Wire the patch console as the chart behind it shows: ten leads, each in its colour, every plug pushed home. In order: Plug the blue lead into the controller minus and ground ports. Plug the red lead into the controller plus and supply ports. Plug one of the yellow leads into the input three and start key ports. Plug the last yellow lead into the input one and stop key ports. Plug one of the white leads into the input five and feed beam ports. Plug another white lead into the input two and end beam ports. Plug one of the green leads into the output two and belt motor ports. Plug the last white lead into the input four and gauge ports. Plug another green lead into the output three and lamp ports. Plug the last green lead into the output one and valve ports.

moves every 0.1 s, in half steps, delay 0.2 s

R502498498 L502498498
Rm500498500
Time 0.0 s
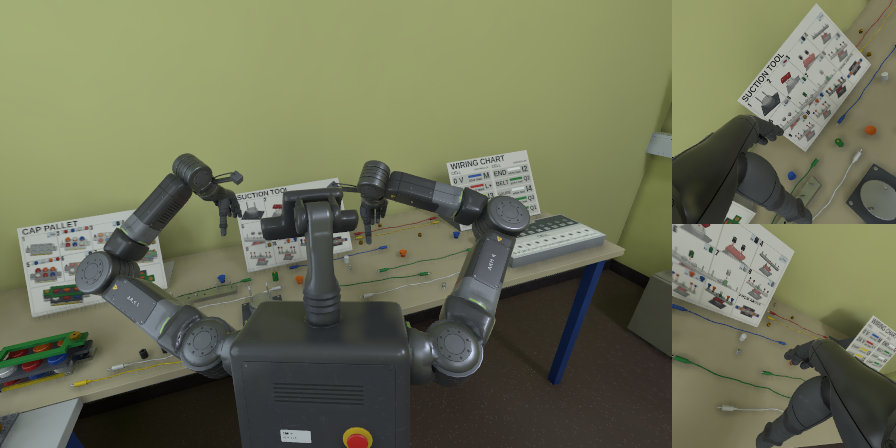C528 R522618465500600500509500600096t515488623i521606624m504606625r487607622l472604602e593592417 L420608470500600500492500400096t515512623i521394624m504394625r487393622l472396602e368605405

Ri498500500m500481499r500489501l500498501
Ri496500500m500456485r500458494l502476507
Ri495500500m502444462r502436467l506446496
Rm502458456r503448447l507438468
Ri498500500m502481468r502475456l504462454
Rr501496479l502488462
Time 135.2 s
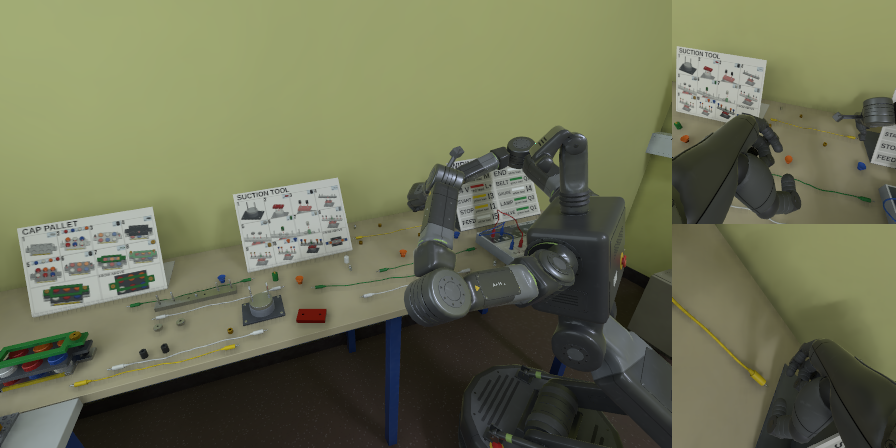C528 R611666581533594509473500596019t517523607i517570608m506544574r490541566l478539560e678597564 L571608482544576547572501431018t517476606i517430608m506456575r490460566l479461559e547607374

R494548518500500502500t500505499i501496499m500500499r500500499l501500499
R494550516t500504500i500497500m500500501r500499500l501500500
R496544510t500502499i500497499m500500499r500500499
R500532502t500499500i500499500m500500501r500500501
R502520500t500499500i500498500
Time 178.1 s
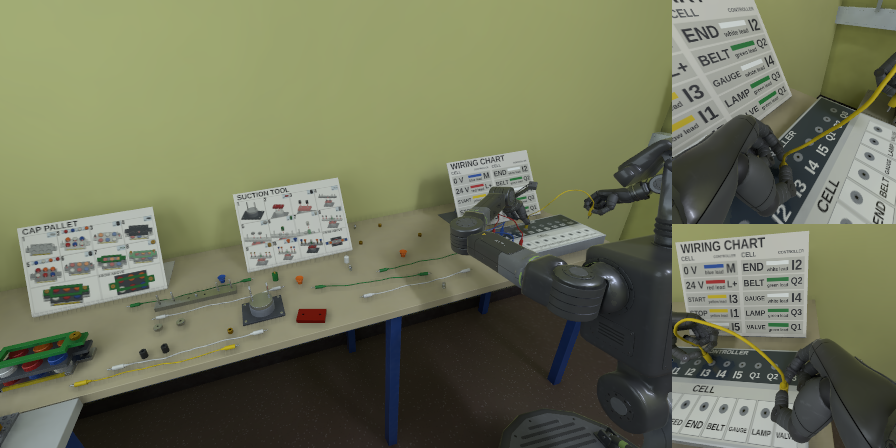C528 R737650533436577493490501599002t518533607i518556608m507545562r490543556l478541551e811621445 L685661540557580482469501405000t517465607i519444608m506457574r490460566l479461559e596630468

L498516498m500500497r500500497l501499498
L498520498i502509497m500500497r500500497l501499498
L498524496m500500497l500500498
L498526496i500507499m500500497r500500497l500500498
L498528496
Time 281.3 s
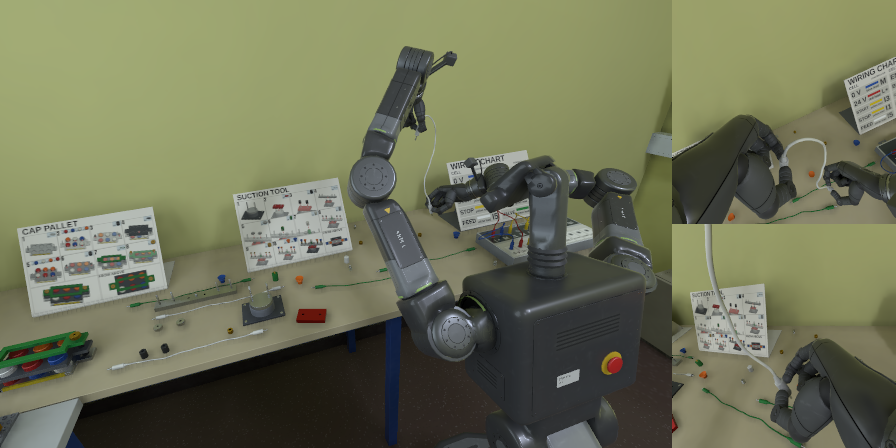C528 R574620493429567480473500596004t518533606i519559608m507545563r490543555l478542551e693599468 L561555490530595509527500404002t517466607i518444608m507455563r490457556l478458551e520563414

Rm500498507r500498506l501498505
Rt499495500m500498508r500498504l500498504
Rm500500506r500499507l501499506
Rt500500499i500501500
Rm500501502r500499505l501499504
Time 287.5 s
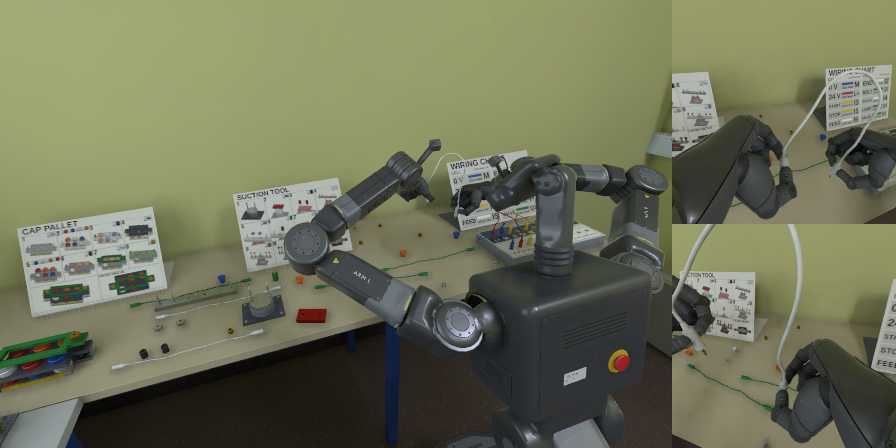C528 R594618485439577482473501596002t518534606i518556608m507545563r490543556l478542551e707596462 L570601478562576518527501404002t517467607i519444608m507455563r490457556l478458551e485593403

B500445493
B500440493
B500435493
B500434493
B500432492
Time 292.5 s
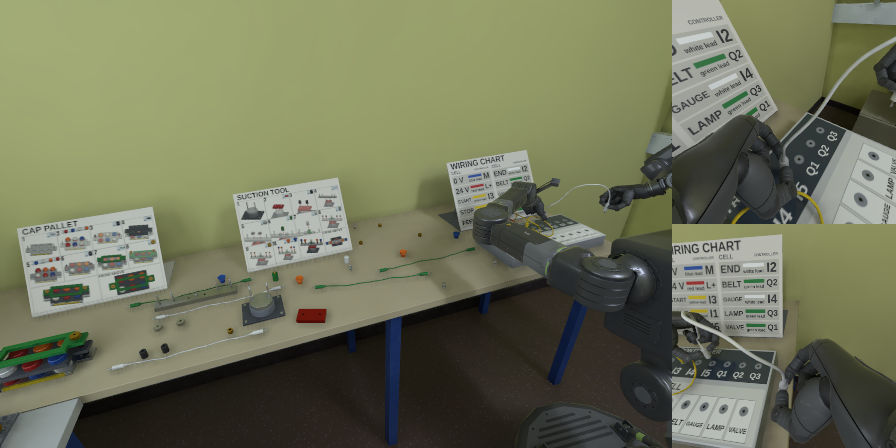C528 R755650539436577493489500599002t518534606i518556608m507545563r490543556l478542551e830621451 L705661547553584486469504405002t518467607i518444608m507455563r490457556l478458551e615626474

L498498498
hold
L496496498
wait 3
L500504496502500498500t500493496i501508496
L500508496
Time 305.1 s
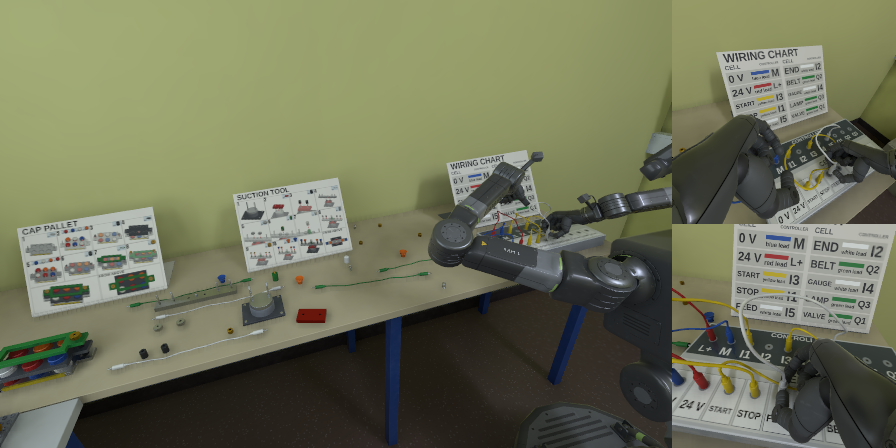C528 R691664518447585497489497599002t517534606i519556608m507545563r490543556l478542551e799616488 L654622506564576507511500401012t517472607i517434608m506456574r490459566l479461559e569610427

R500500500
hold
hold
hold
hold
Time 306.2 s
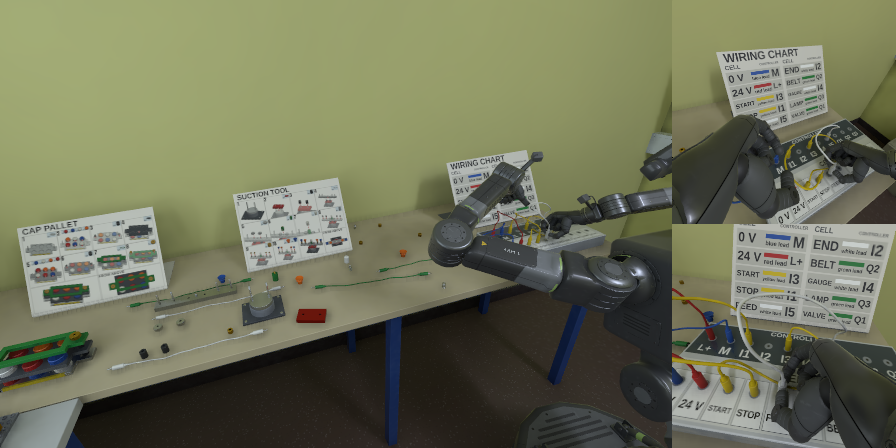C528 R692664518447585497489497599001t518534606i522555608m507545563r490543556l478542551e799616488 L654622506564576507511500401012t517472607i517434608m506456574r490459566l479461559e569610427

R500506500
R500508500
hold
R500504500
R500504500
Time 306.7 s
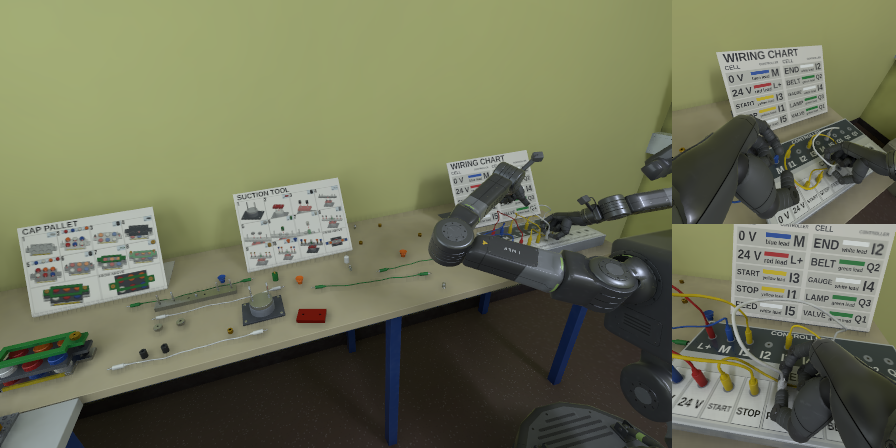C528 R692665518447585497489497599001t519534606i523555608m507545563r490543556l478542551e798616488 L654622506564576507511500401012t517472607i517434608m506456574r490459566l479461559e569609427

hold
hold
R500500500t501507497
R500498500500500502500t500502499i498497498
R500490500496500508500t500499500i500501500
R500482500492500512500t500498500
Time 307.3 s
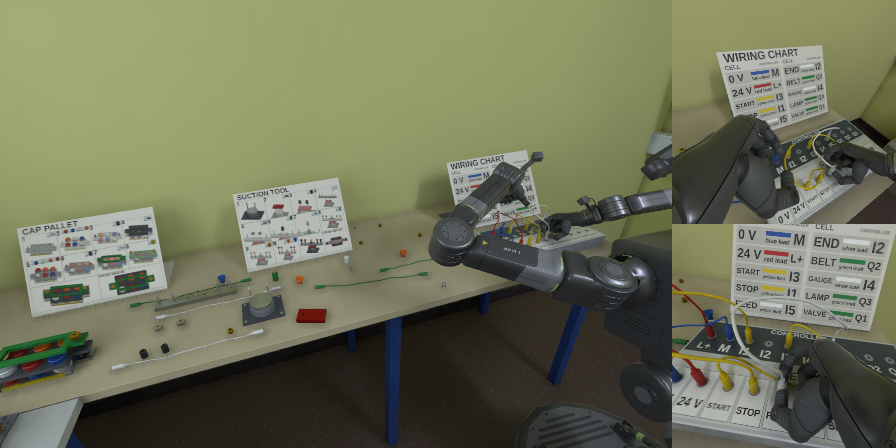C528 R692665518447585497489497599001t519534606i523555608m507545563r490543556l478542551e798616488 L654622506564576507511500401012t517472607i517434608m506456574r490459566l479461559e569609427

R500474498494500510500t500497500i501502500
R500474494i501502500
R500482494t500497500i500506500m500499503r500498502l500499502
Rt499499500i497505500m500499506r500499504l500499503
Rt499501500i496504500r500498507l501498506
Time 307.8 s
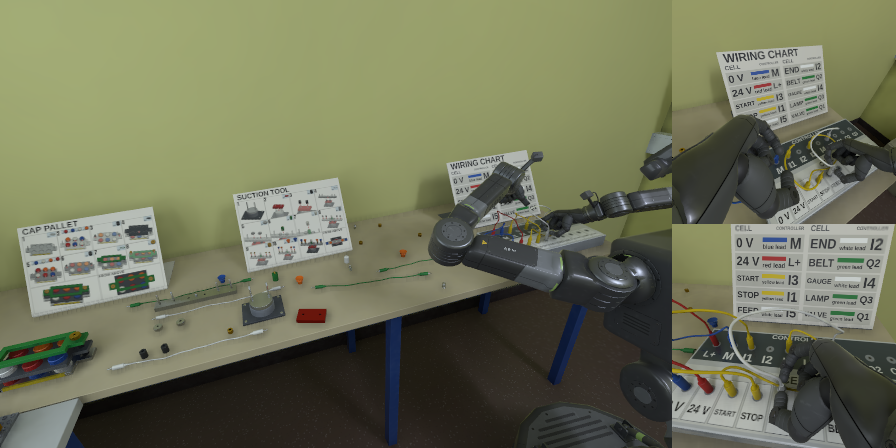C528 R691661517442581493489500599006t519531606i524558608m507545563r490543556l478542551e801616487 L654622506564576507511500401012t517472607i517434608m506456574r490459566l479461559e569609427

Rm499500506l500499504
Rt499503500i497497499m499500507r500499506l501498506
Rt500505500i498495500
R500498498500502500500i499495500
Ri500495500
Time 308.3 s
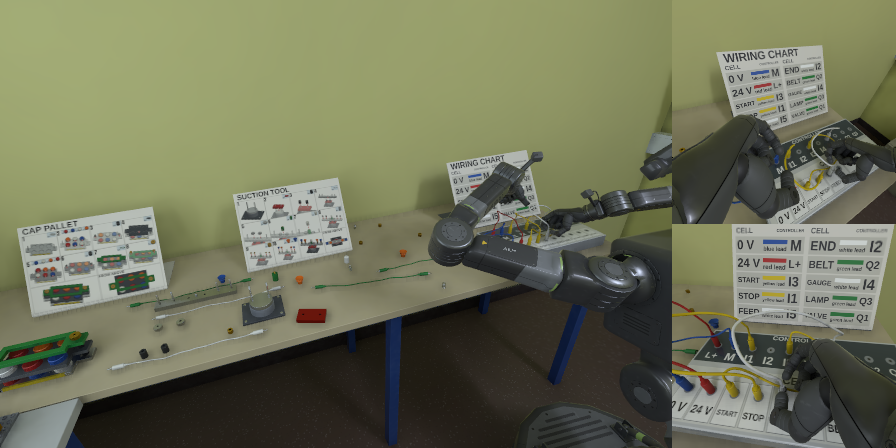C528 R691661517442581493489500599006t517532606i519561608m506544573r490541564l479539558e801615487 L654622506564576507511500401012t517472607i517434608m506456574r490459566l479461559e569609427

Rt500502500i501494500
R500502498i501494500
R500506498t500502500i501495499
R500510498t500499500i500499499
R502514498t500503498i500496497m500500499r500500499l500501499
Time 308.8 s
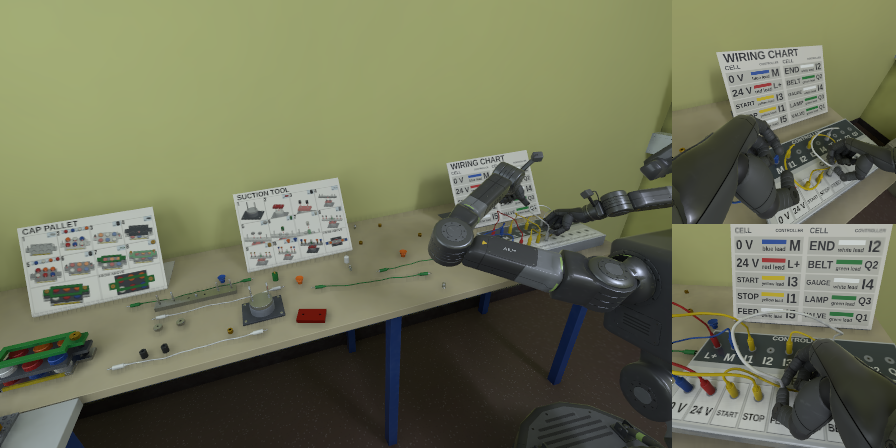C528 R691661517442581494490500599000t518536607i519554609m506544574r490541566l479539560e800616487 L654622506564576507511500401012t517472607i517434608m506456574r490459566l479461559e569609427

R502518500t500507496i501492495m500500497r500500497l500500497
R502522500498500498500t500510495i502490494l501500497
R502524498i502490495m500500497r500500497l501500497
R502526496m500500497r500500497l501501497
R500522498m500500497
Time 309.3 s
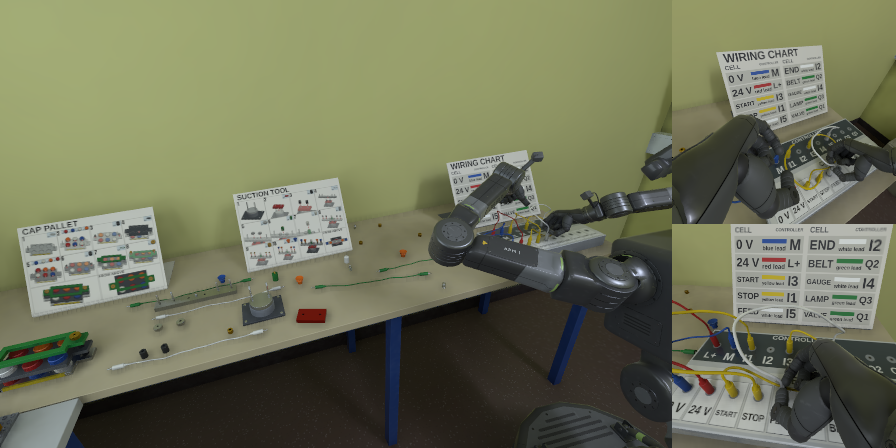C528 R691662518441581494489500599000t519535605i519554607m506544572r490541563l479539558e800617487 L654622506564576507511500401012t517472607i517434608m506456574r490459566l479461559e569609427

R500522496m500500497r500500497l500500498
R500524496m500500497r499500497l500500498
hold
Rt499510496m500500497r500501498l500501498
hold
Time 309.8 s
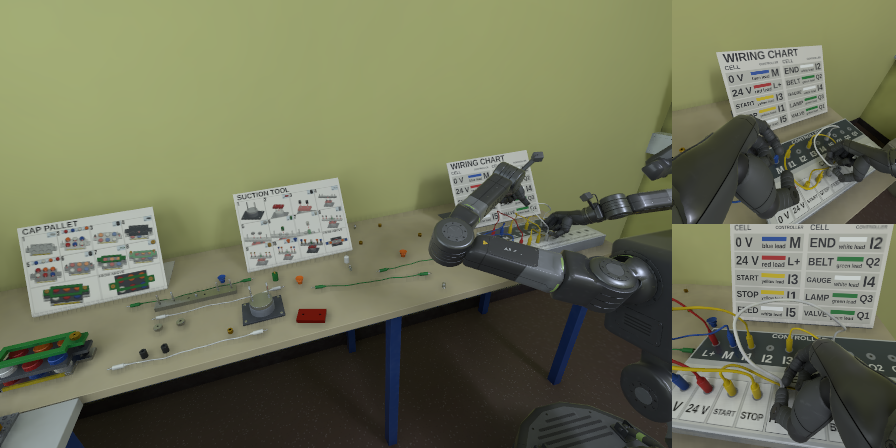C528 R691663518441581494489499599000t520535605i519554607m506544566r490541558l479540553e800618487 L654622506564576507511500401012t517472607i517434608m506456574r490459566l479461559e570609427

R500522496t499508497i501493497r500501499 L502496500
R500520496t500503499i501497499m500500501r499500500l500500501 L504492500500498500500
R500516496t500499500i500501500r500499501l500499501 L506488500
R500510496t500498500r500499501 L508484498
R500504496t499497501i499502501m500500501 L512480498500498500500
R502496496t499496501i499503501 L512476496
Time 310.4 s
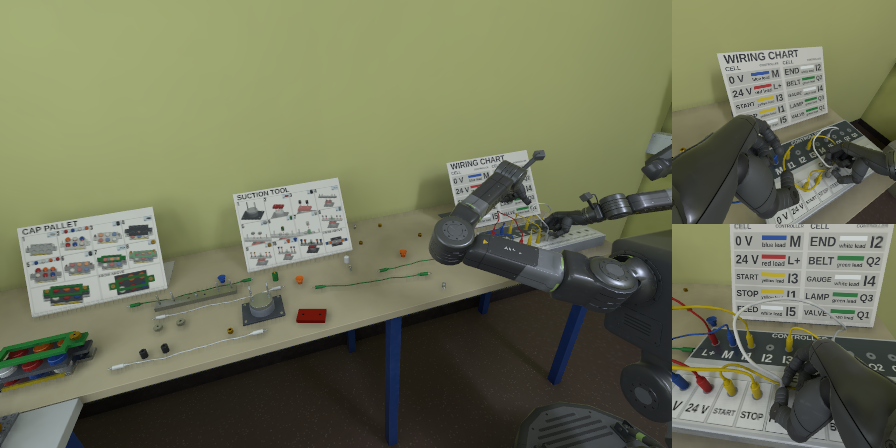C528 R691663518442581494490500599000t520535604i520554605m506544566r490541558l478540553e800618487 L655620506564576508512500401012t517472607i517434608m506456574r490459566l479461559e570609428

R504490496t499493502i499509502m500500502r500500501l500500501 L514476494500498500500
R510482498t498492502i498513502m500500502r500500502l501500503 L512476494500496500500
R520476498t499497501i499509501m500501504r500501504 L512478496
R530466490i499503501m500500505r500501504l500500504e528480478 L514478496500498502500
R538458478t499502500m500499505r500500504l500500504e540474468 L514480496500498500500
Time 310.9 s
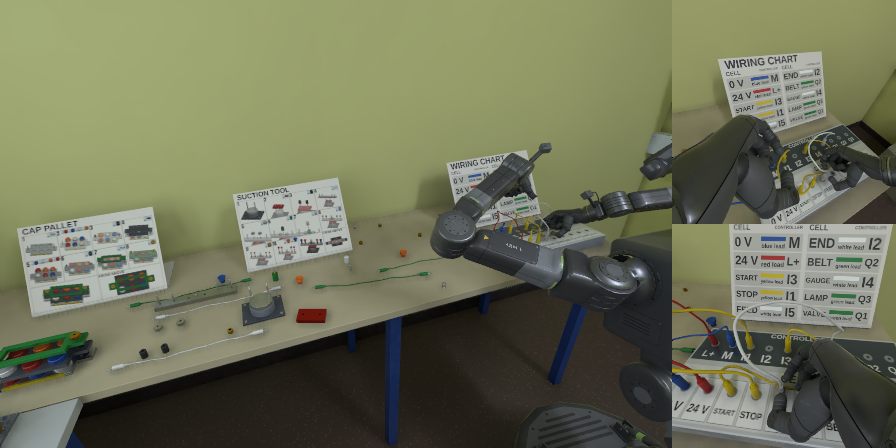C528 R692661518442581493490501599012t518527606i518564607m506544568r490540560l479539555e801616487 L658615505564576509514500401012t517472607i517434608m506456574r490459566l479461559e571606430

R546450466r500500502l500500502 L512480496500498500500
R552442460m500500502r500500502l500500502 L512478496500498500500
R560436458r500500502 L514480496500498500500
R562430460 L512478498500496500500
R556420462500498500500 L512478498
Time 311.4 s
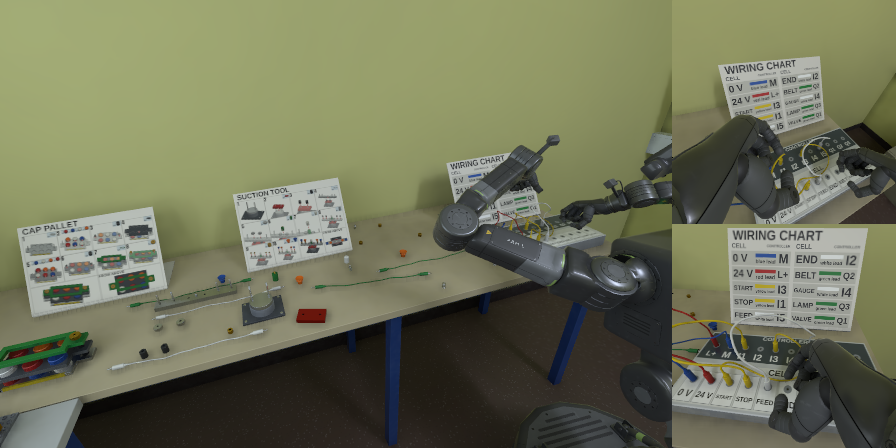C528 R704649510442581494490500599011t517529606i517566608m506543574r490541565l478539559e811611477 L661610505564576510516500401012t517472607i517434608m506456574r490459566l479461559e573602432

R540416468500496502500 L512478496500498500500
R494420486498494504500 L510480496500498500500
R446430506498492504500e460454538 L510480498500498500500
R416440521498490506500e438446556 L510480498500498500500
R410450523498492506500 L508480496500498500500
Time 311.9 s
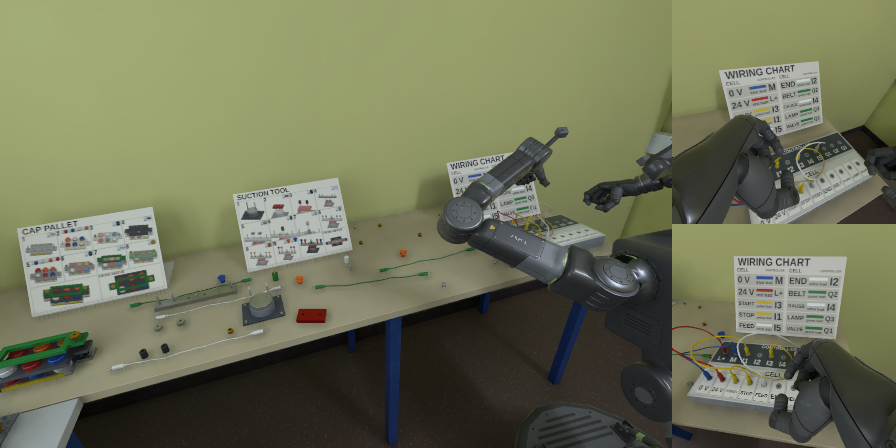C528 R709627504440580491486500599011t517529606i517566608m506544574r490541566l478539560e817605469 L665604504563576512519500402012t517472607i517434608m506456574r490459566l479461559e576598435

R422460519500494506500 L508482494500498500500
R440470512500496506500 L508484496500498500500
R468482508
L504496498
hold
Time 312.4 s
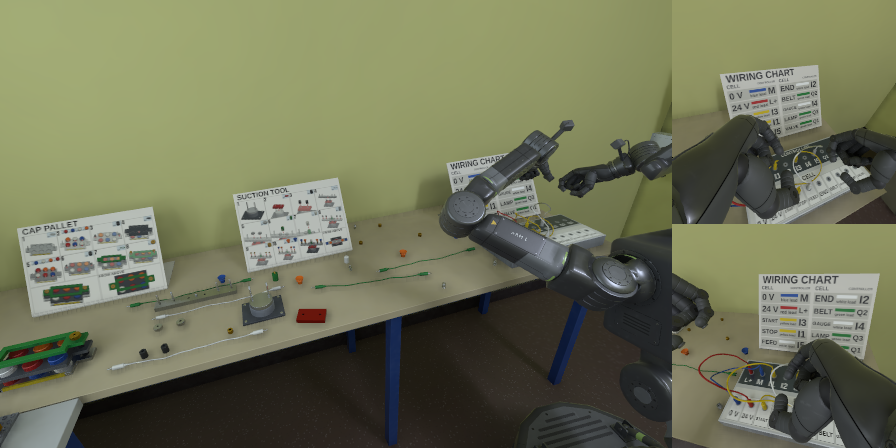C528 R691618509437577487481501598011t517529606i517566608m506544574r490541566l478539560e804597479 L666600504563576513520500402012t517472607i517434608m506456574r490459566l479461559e578595436

hold
L500498498
R500498498 B501503501
B503508504
B504514507
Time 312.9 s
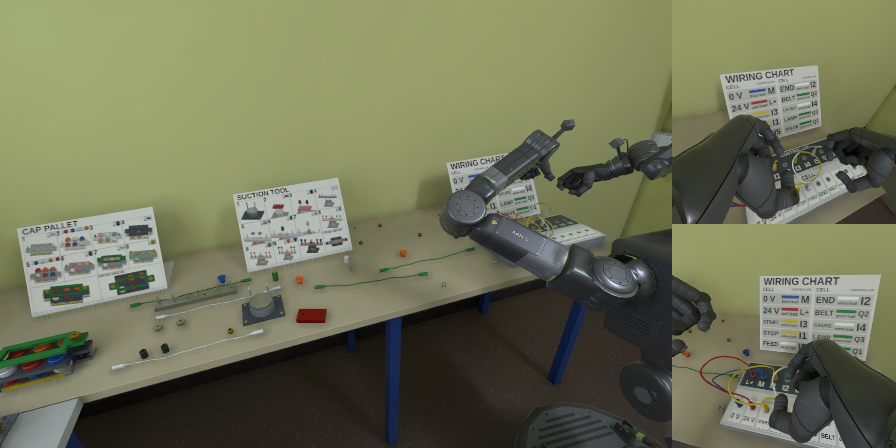C528 R691618509437577487481501598011t517529606i517566608m506544574r490541566l478539560e803597480 L667600504563576513520500402012t517472607i517434608m506456574r490459566l479461559e578595436

B506520510
B508527512
B510532515
B511537517
B513542520
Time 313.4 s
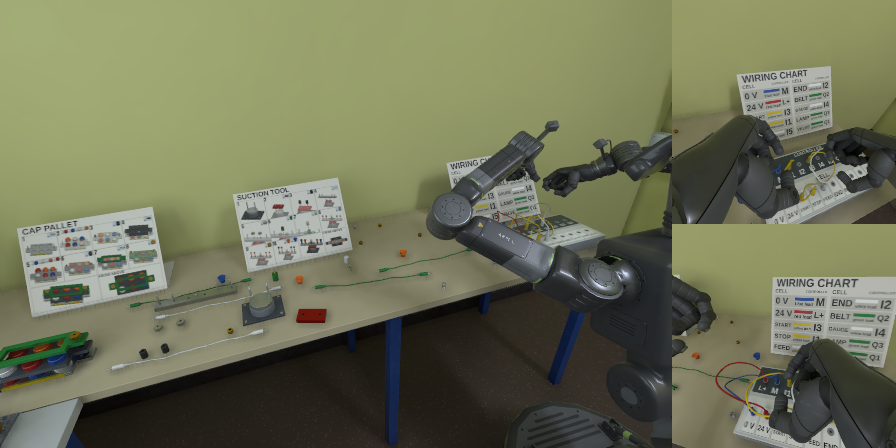C528 R677618510437577485478501598011t517529606i517566608m506544574r490541566l478539560e792597483 L653600504563577515524500403012t517472607i517434608m506456574r490459566l479461559e568595433

B514547522
B515551524
B516556526
B517559528
B518562529
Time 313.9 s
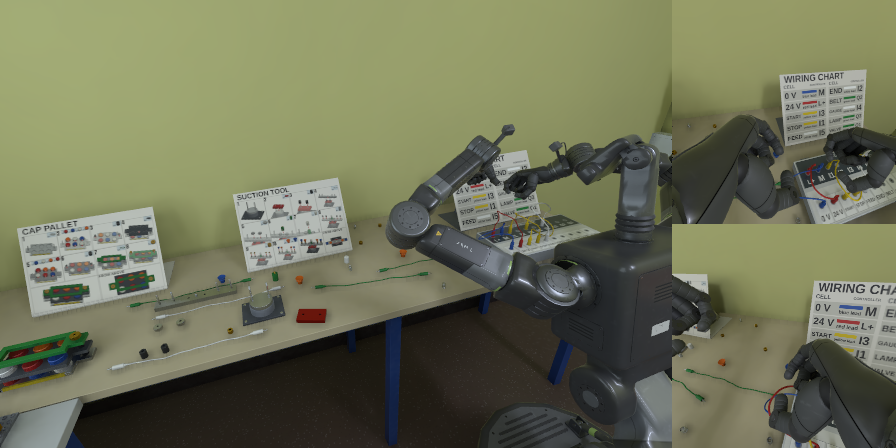C528 R642618509439577480470501595011t517529606i517566608m506544574r490541566l478539560e761597491 L619600501561577520531500405012t517472607i517434608m506456574r490459566l479461559e541595425

B519566531
B520569532
B520569533
B520571533
B520572533
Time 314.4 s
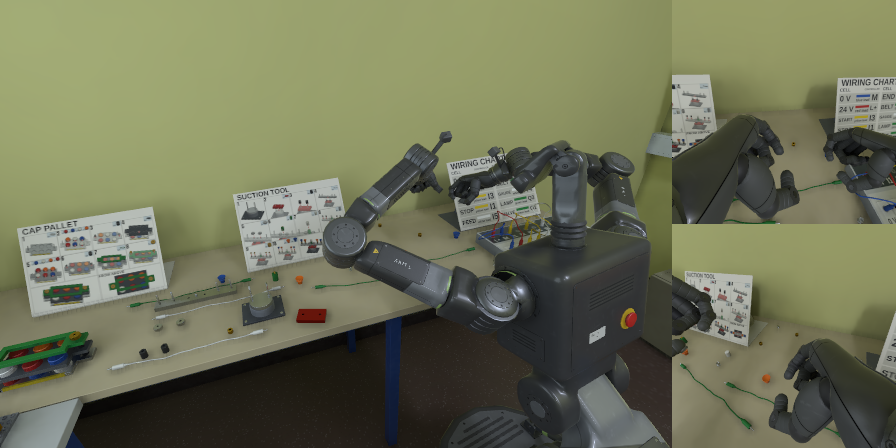C528 R593618503441577474460501592011t517529606i517566608m506544574r490541566l478539560e714597499 L570600493559576527542500409012t517472607i517434608m506456574r490459566l479461559e503595409

B521572534
B521573535
B520572534
B520571533
B520569532
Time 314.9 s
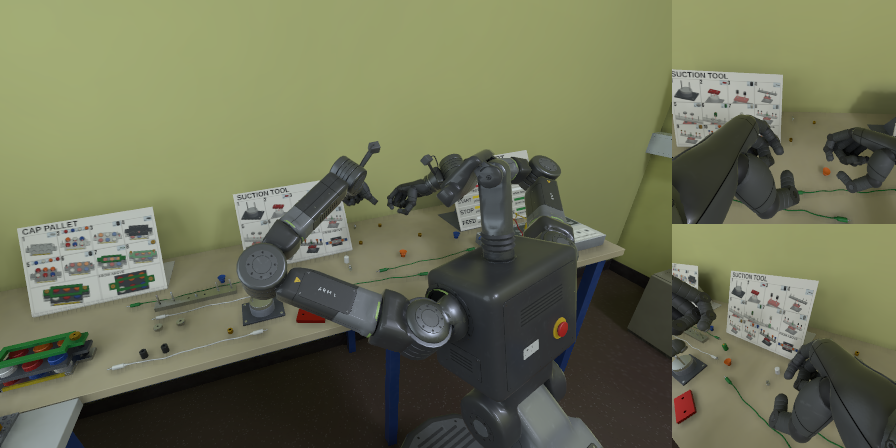C528 R540618490445577466449501586011t517529606i517566608m506544574r490541566l478539560e661597501 L519600477555576534553500415012t517472607i517434608m506456574r490459566l479461559e463595385

R504498498500498500500 B520568531
B518564530
B517560529
B517558527
B516554525
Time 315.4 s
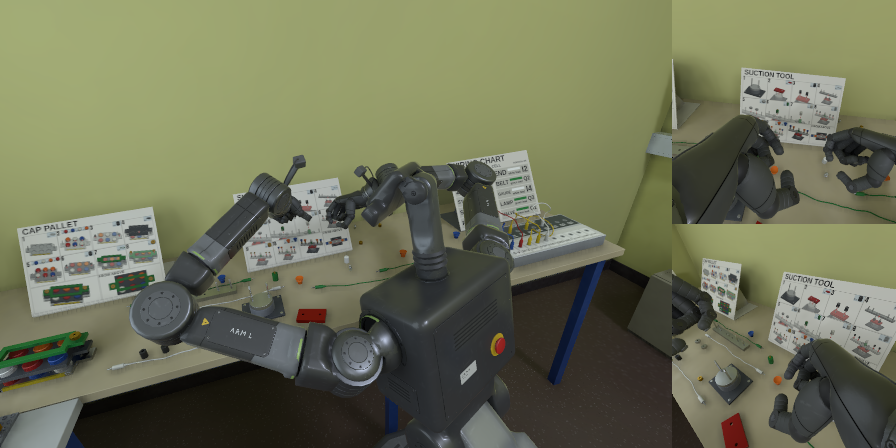C528 R492618472450577460438501579011t517529606i517566608m506544574r490541566l478539560e610597497 L472601456551576540562500422012t517472607i517434608m506456574r490459566l479461559e428595359

R502498500 B515550523
B513544521
B512540519
B510534517
B509530514
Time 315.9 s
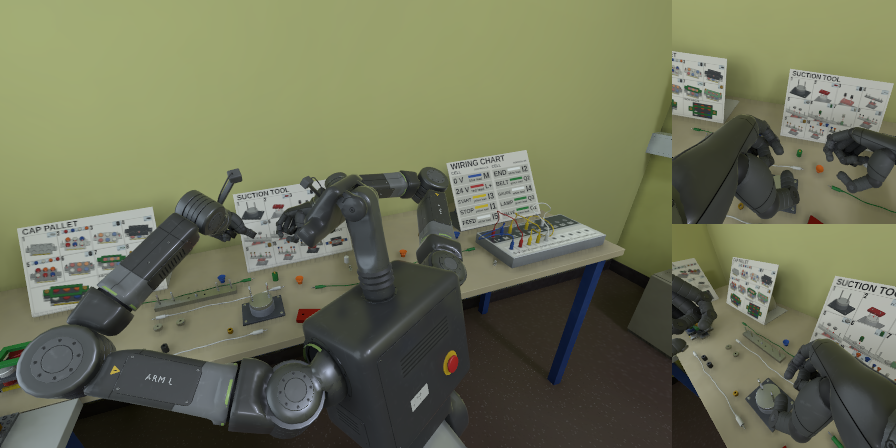C528 R458618454454577456432501573011t517529606i517566608m506544574r490541566l478539560e572597490 L439600437547576544569500428012t517472607i517434608m506456574r490459566l479461559e402595335

B507523511
B506518508
B504511505
B502505502
hold
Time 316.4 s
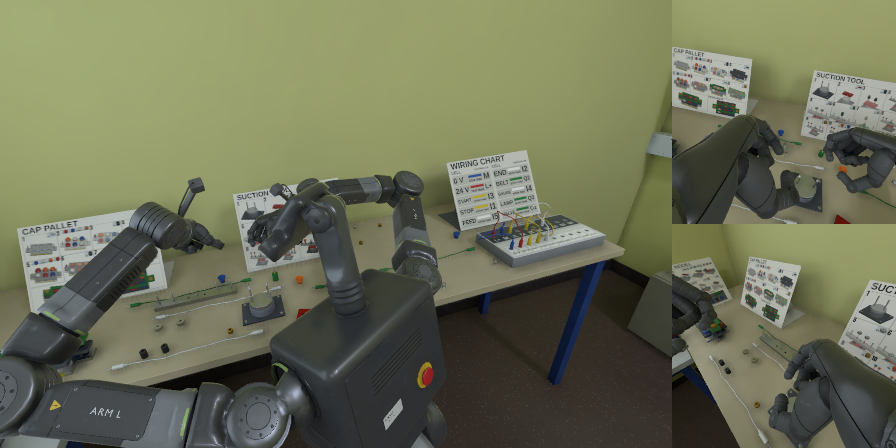C528 R441618445456577454428501570011t517529606i517566608m506544574r490541566l478539560e552597485 L424600427545576546572500431012t517472607i517434608m506456574r490459566l479461559e390595322

hold
hold
hold
R508496502t500499500i500501499 L480514492498504504500t500501500i500499500
R518492506t500495500i500505499 L462530484494510510500t500505500i500496500
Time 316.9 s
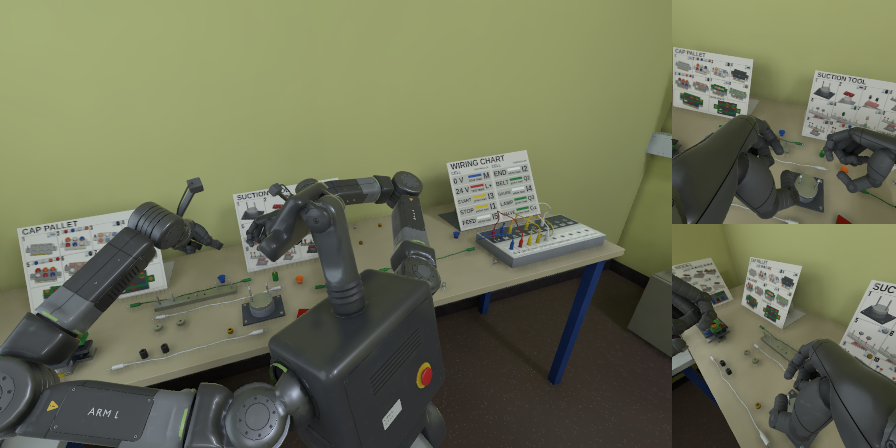C528 R441618445456577454428501570011t517529606i517566608m506544574r490541566l478539560e550597484 L424600427545576546572500431012t517472607i517434608m506456574r490459566l479461559e389595321

R528490512 L444544478490514516500
R532490514 L434552474488516520500
R534488516 L426560473488516522500
R534488514 L424560473488516520500
R534488514 L424560473488518520500e498530474
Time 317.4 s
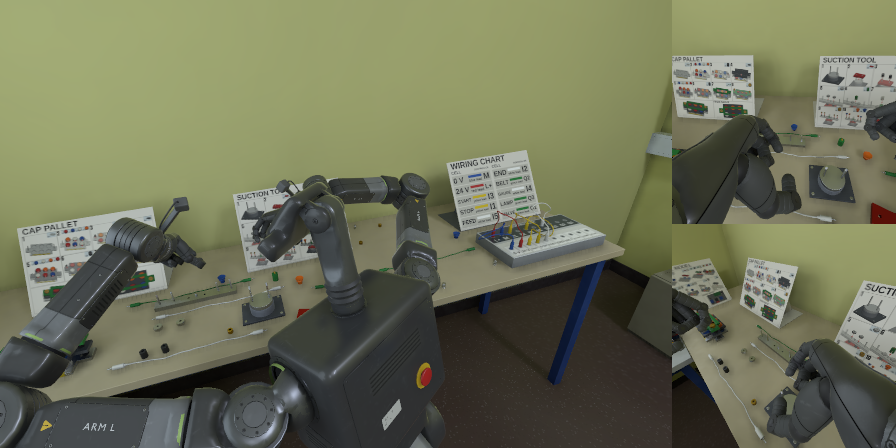C528 R447616448456577454428501570018t517524606i517570607m506544574r490541566l478539560e556599484 L410611422539585536564503423018t517477607i517430608m506456574r490459566l479461559e388601316

R534488514 L426558473488518520500e500524476
R534488516 L428558475488516522500e500522482
R534490516 L426560473486516522500e500522484
R534490516 L426560473486518522500
R534490514 L426562473488518522500
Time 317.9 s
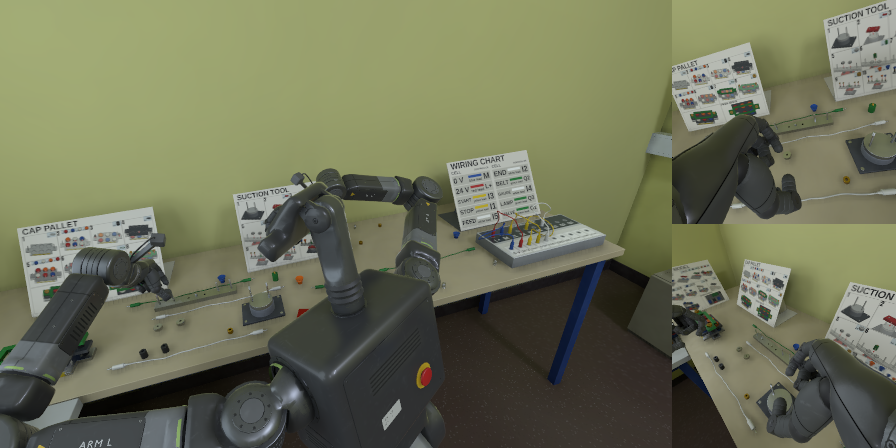C528 R456614452456577454428501570018t517524606i517570607m506544574r490541566l478539560e565601483 L390628415527594521551505414018t517477607i517430608m506456574r490459566l479461559e387609310

R534488516 L426562473488518522500
R534488516 L426560473488516522500
R534488514 L428558473488516520500
R534488514 L428560473488516520500
R534488516502500500500 L434558474492512516500
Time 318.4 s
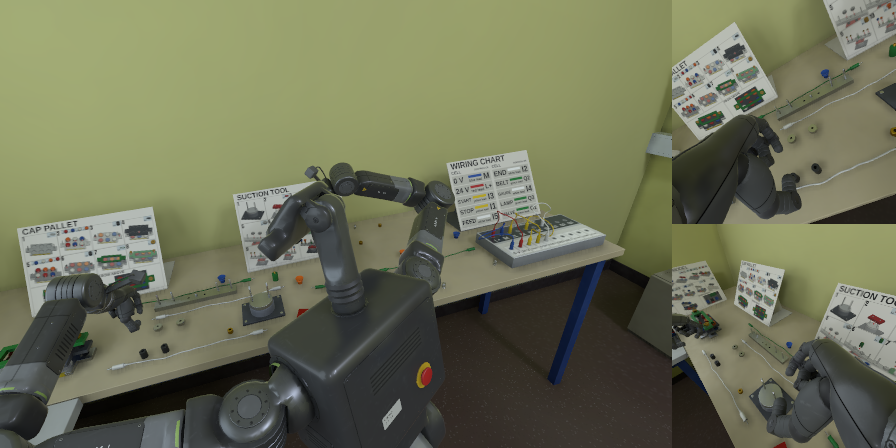C528 R464611456456577454428501570018t517524606i517570607m506544574r490541566l478539560e574605481 L369645408510599507536503407018t517477607i517430608m506456574r490459566l479461559e387615307

R534488516 L440558476494508512500
R534488516 L446554478e498514500
R534490514 L450550482498502502500e498512504
R530492512 L458542484
R524490508 L470532488
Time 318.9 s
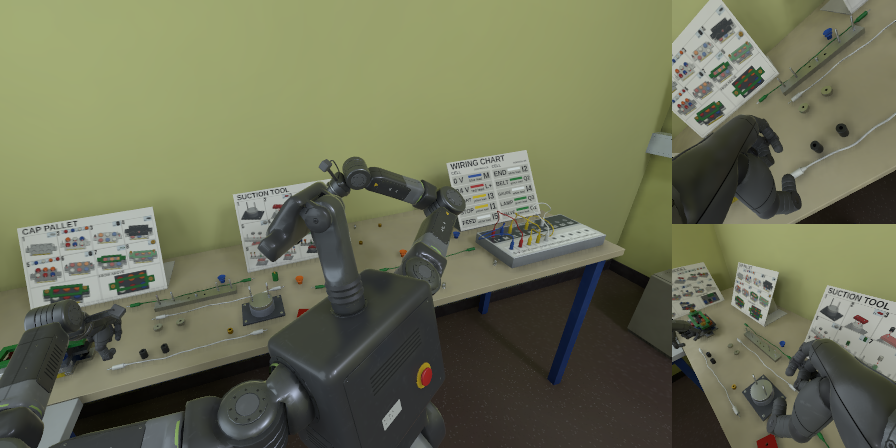C528 R473609460455577454429500570018t517524606i517570607m506544574r490541566l478539560e581609478 L352660402501600501528500404018t517477607i517430608m506456574r490459566l479461559e386620307

R514494504 L484518492
hold
hold
hold
L502496498
hold
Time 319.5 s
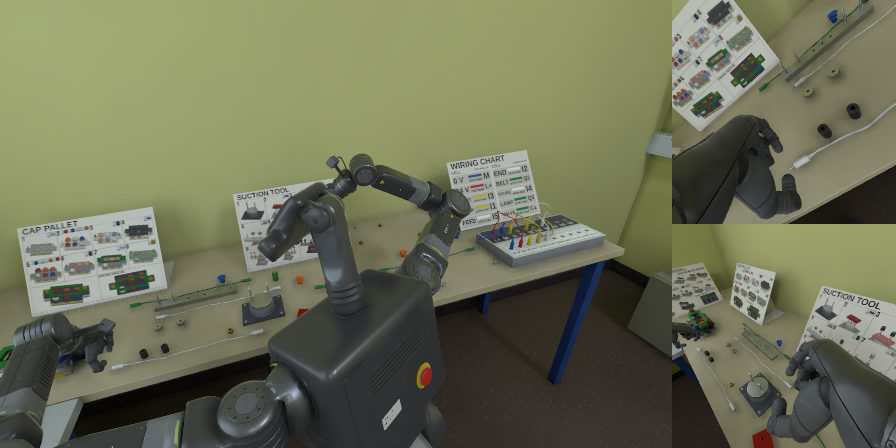C528 R477608462456577454428500570018t517524606i517570607m506544574r490541566l478539560e584610477 L346667400501600500527500404018t517477607i517430608m506456574r490459566l479461559e386623307

hold
L502496498
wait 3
L500514508t500495500i500504500
L500532514t500497499i500503499
L502546518500498502500t500498500i500502500
L502550516i500502499
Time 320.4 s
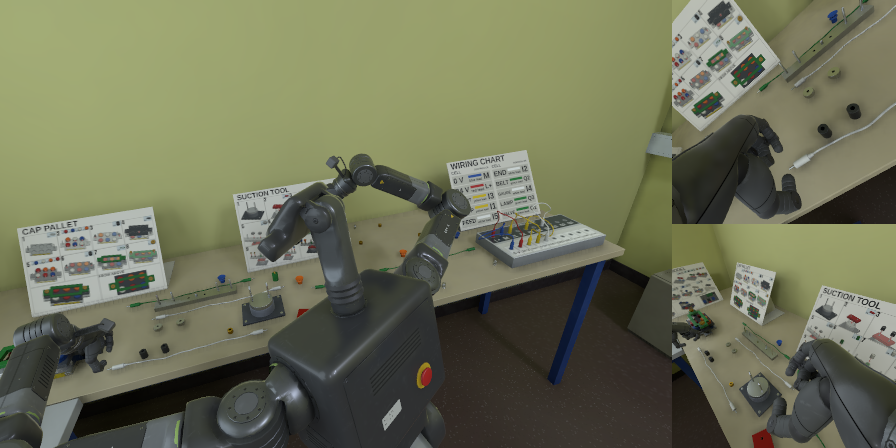C528 R477608461456577454428500570018t517524606i517570607m506544574r490541566l478539560e584610477 L346667400500600501527500404017t517476607i517431608m506456574r490459566l479461559e386623308

L502544510t500497499i501505499m500500498r500500499l500500499
L502532504t500498500i500502500m500500501r500501500l500500501
L502520500t500497499i500503499m500500499l500499500
L502514498t500500501i500498501m500500501l500500501
L500508498
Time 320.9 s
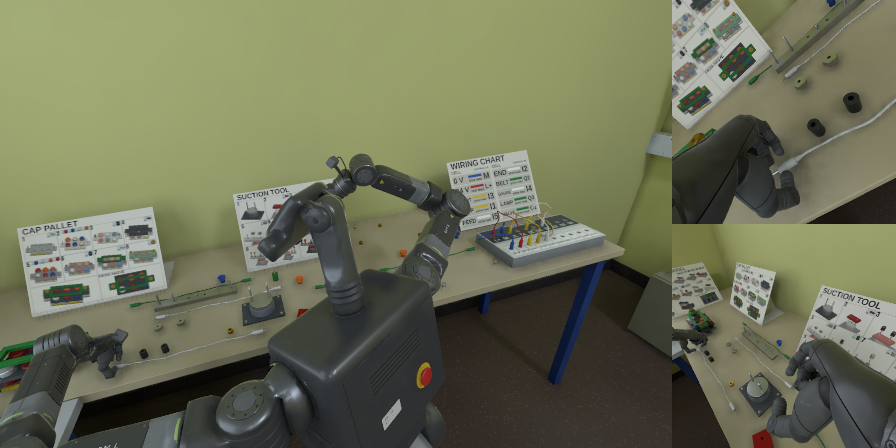C528 R477608462456577454428500570018t517524606i517570607m506544574r490541566l478539560e584610477 L346679404500600500528500404011t517472606i518436607m506456573r490459565l479461559e386627310

L500504498
hold
hold
L500500498t500495500i500504500
L500498498
Li500505500
